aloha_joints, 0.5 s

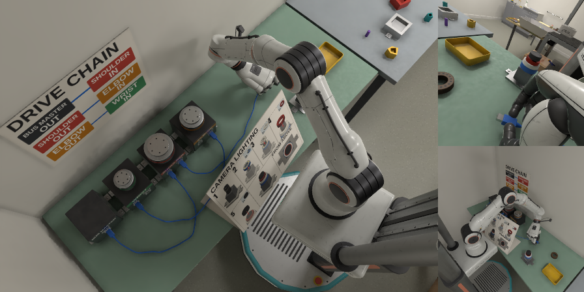R joints 18 48 88 -57 95 143, 502 -289 25, -3 -24 -97, -99 -16 7, 2, tips 25 48 154, 26 81 156, 9 61 94, -13 57 83, -30 57 75. Torso joints 587. Base. Camera 233 398 1245, 20 -27 -94, -82 -57 -1
[0.311, 0.845, 1.528, -0.989, 1.658, 2.492, 0.01, 0.025, 0.048, 0.154, 0.026, 0.081, 0.156, 0.009, 0.061, 0.094, -0.013, 0.057, 0.083, -0.030, 0.057, 0.075, 0.587, 0.000, 0.000, 0.000]

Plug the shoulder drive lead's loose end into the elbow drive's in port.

[0.310, 0.827, 1.529, -0.997, 1.683, 2.475, 0.00, 0.026, 0.058, 0.150, 0.027, 0.072, 0.152, 0.009, 0.064, 0.089, -0.014, 0.060, 0.079, -0.031, 0.059, 0.073, 0.587, 0.000, 0.000, 0.000]
